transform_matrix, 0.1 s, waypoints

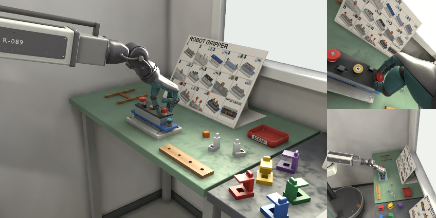R 624 -284 92, 0 1 -100, 89 -46 0, 25, tips 15 26 122, 24 66 123, 6 66 123, -8 31 78, -18 32 70. Base. Camera -257 -904 529, 76 54 -38, 58 -82 0
matrix: 0.460 0.888 0.001 0.624 0.888 -0.460 0.011 -0.284 0.010 -0.004 -1.000 0.092; gripper: 0.025; thumb: 0.015 0.026 0.122; index: 0.024 0.066 0.123; middle: 0.006 0.066 0.123; ring: -0.008 0.031 0.078; little: -0.018 0.032 0.070
base: 0.000 0.000 0.000

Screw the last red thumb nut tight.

matrix: 0.619 0.785 0.000 0.624 0.785 -0.619 0.005 -0.283 0.004 -0.003 -1.000 0.092; gripper: 0.023; index: 0.024 0.060 0.122; middle: 0.006 0.065 0.123; little: -0.017 0.033 0.070
